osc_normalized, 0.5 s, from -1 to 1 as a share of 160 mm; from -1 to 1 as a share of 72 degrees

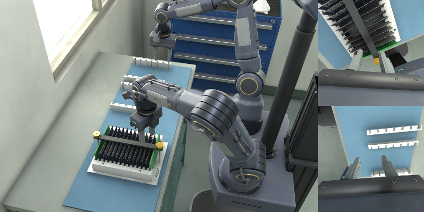R 452 -328 180, 0 0 -100, 100 -1 0, 50. L 410 129 165, 0 0 -100, -52 -86 0, 39. Base. Camera 197 908 1058, 16 -72 -68, -98 -22 0

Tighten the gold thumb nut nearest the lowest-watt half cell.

[0.000, 0.000, 0.000, 0.000, 0.000, 0.000, 0.09, -0.268, 0.003, -0.110, 0.001, 0.000, 0.351, 0.28, 0.000, 0.000, 0.000]
